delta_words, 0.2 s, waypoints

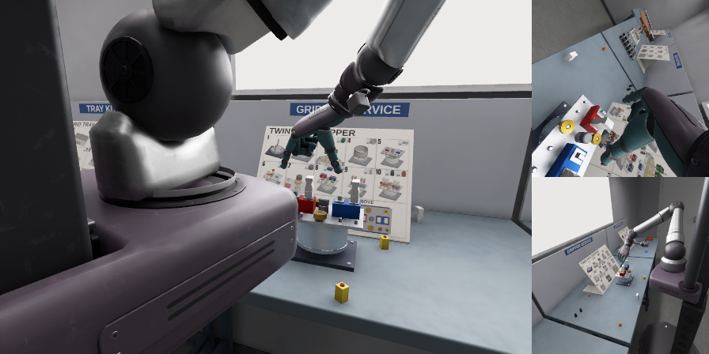R 96 114 593, 9 94 34, -95 -2 30, 72, tips 15 -12 123, 15 105 124, 6 44 75, -10 40 66, -21 39 60. Base. Camera 311, 0 23 97, 100 -1 0

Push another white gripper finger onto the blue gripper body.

R right 60 up 20 tipnear 3 cw 12 tipleft 1 close 28t500515502i500474502m500500500r500500500l500500500 B500500500
